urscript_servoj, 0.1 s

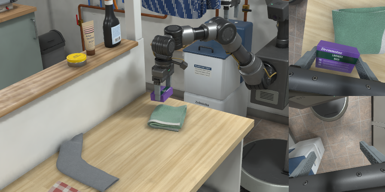R joints 159 -6 -121 67 66 107 -57, 313 51 207, 0 0 -100, 0 100 0, 110. L joints 165 32 125 60 -30 84 96, 284 765 83, 3 0 -100, -11 99 0, 88. Torso joints 369. Camera -604 2133 879, 52 -73 -44, -82 -57 -4
servoj([2.7710, -0.1007, -2.1101, 1.1709, 1.1558, 1.8615, -0.9900]) # right
rq_move(0) # right
servoj([2.8849, 0.5583, 2.1774, 1.0431, -0.5204, 1.4627, 1.6672]) # left
rq_move(50) # left
set_torso([0.369])

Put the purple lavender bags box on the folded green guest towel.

servoj([2.8948, 0.6095, 2.1099, 0.9684, -0.5155, 1.4912, 1.6611]) # left
rq_move(61) # left
